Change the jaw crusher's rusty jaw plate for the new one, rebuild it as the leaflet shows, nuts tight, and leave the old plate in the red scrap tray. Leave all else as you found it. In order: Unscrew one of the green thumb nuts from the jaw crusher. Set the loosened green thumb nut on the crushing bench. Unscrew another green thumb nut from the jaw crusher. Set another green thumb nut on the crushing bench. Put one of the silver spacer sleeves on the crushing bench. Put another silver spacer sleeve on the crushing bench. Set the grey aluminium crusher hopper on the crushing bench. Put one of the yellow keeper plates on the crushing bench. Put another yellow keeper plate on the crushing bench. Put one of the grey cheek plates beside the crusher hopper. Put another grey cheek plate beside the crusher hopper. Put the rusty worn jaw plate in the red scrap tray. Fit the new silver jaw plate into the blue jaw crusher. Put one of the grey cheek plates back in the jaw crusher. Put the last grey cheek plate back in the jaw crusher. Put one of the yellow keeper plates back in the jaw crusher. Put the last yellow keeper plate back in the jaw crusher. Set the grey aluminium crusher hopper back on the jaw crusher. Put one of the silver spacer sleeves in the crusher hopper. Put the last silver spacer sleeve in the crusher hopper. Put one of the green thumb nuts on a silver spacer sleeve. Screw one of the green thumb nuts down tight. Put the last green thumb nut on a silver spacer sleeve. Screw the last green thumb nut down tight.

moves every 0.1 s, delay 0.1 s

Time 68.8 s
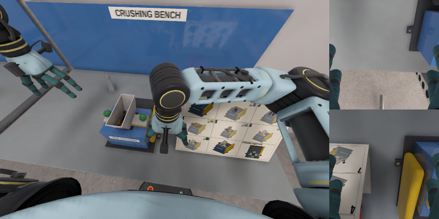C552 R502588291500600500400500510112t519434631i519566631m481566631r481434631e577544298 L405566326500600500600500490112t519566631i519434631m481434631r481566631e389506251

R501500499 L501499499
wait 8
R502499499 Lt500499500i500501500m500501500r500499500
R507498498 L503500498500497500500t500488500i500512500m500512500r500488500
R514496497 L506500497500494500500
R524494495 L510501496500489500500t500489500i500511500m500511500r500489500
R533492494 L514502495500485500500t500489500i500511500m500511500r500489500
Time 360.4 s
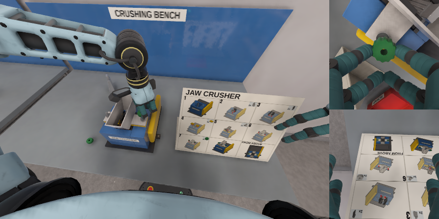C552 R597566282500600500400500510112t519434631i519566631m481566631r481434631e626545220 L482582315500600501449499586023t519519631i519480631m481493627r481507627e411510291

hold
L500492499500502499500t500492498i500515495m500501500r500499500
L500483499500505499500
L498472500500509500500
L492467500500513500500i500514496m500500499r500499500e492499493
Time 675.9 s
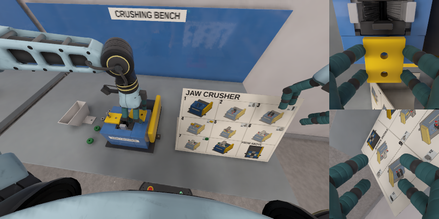C552 R589556294501600500459500591037t519474631i519526631m481526631r481474631e626536237 L474585313500600500515500599043t518529630i519471631m481471630r481529631e402517290

L499498500
hold
L499498498
hold
hold
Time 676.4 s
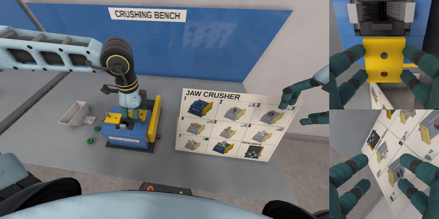C552 R589556294501600500459500591037t519474631i519526631m481526631r481474631e626536237 L474585313500600500515500599043t518529630i519471631m481471630r481529631e402517290

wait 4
L499499499
hold
hold
L499499498
L500499497
hold
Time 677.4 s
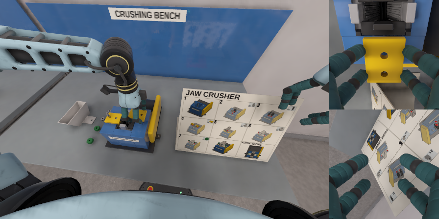C552 R589556294501600500459500591037t519474631i519526631m481526631r481474631e626536237 L474585313500600500515500599043t518529630i519471631m481471630r481529631e402517290

L500500497
L500501498
hold
L499502499
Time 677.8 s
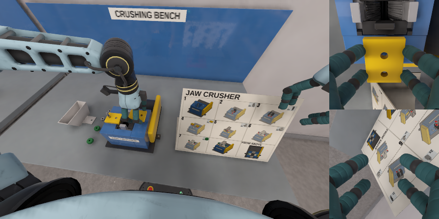C552 R589556294501600500459500591037t519474631i519526631m481526631r481474631e626536237 L474586312500600500515500599043t518529630i519471631m481471630r481529631e403517290

L499502499
L499503499
L500504499
L500505499
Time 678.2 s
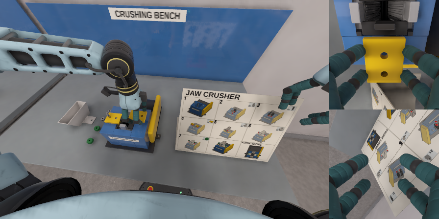C552 R589556294501600500459500591037t519474631i519526631m481526631r481474631e626536237 L474587312500600500515500599043t518529630i519471631m481471630r481529631e403517290

L500505499
L500505499
L500505499
L499505498
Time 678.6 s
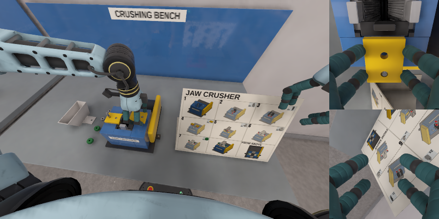C552 R589556294501600500459500591037t519474631i519526631m481526631r481474631e626536237 L475589312500600500515500599043t518529630i519471631m481471630r481529631e403518291

L499504498
L499503499
L499504499
L499504499
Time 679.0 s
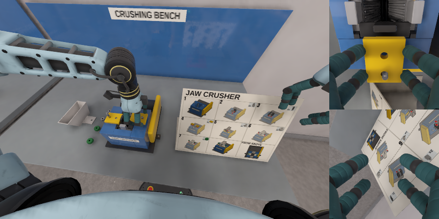C552 R589556294501600500459500591037t519474631i519526631m481526631r481474631e626536237 L475590312500600500515500599043t518529630i519471631m481471630r481529631e403518291

L499504499
L499499499
hold
hold
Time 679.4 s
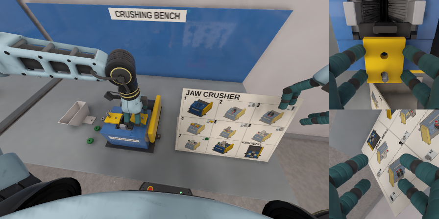C552 R589556294501600500459500591037t519474631i519526631m481526631r481474631e626536238 L474591312500600500515500599043t518529630i519471631m481471630r481529631e403518291

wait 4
L499499500
hold
hold
hold
